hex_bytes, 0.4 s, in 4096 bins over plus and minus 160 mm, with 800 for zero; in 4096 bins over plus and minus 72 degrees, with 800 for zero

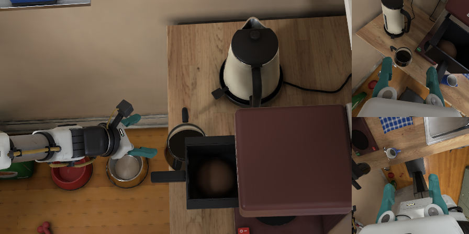R -38 984 -57, 0 100 0, 2 0 -100, 72. L -158 1142 393, 63 71 30, 43 1 -90, 72. Camera 1439, -7 93 36, 100 8 0

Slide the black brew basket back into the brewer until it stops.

8008008008008008000007A6AFD7B167F90193C000
